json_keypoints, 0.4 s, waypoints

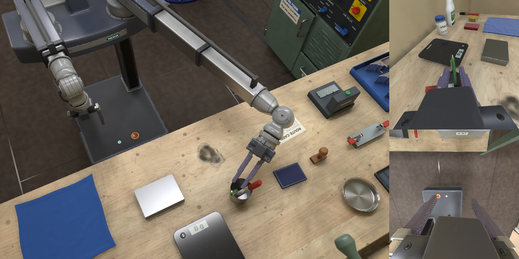R 458 -139 1, 0 0 -100, -9 -100 0, 80. L 935 213 117, 37 -78 -51, -90 -43 0, 22. Camera 1190 -97 1072, -44 24 -86, 45 89 2
{"right": {"points": [458.3, -138.7, 120.9, 463.0, -88.9, 1.0, 454.0, -188.5, 0.9]}, "left": {"points": [890.9, 306.8, 178.5, 916.1, 204.4, 117.5, 953.7, 222.2, 117.4]}}

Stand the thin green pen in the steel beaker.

{"right": {"points": [458.2, -138.8, 121.1, 462.9, -88.9, 1.1, 454.0, -188.5, 1.1]}, "left": {"points": [878.8, 332.3, 190.0, 906.8, 224.4, 141.1, 944.4, 242.1, 141.1]}}
